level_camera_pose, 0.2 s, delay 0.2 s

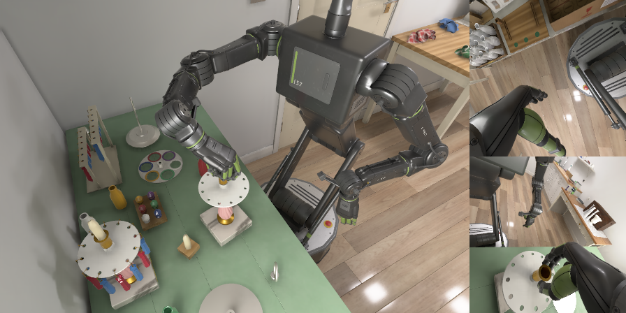R -40 601 502, 0 100 1, 98 1 -21, 28, tips 15 24 124, 24 68 125, 6 65 125, -10 40 66, -22 39 59. L 439 932 616, 60 62 50, 31 -76 58, 96, tips 15 12 123, 21 -106 124, 4 -106 125, -13 -107 122, -28 -104 102. Base. Camera 1630, -1 73 69, 100 1 0
R490650376500600501598501479028t500500500i500500500m500500500r500500500l500500500 L610733404560562550531424558096t500500500i500500500m500500500r500500500l500500500 B500500500

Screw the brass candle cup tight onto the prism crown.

R490650375500600501598501479011t501508498i499496499m500496498r500500497l501501497
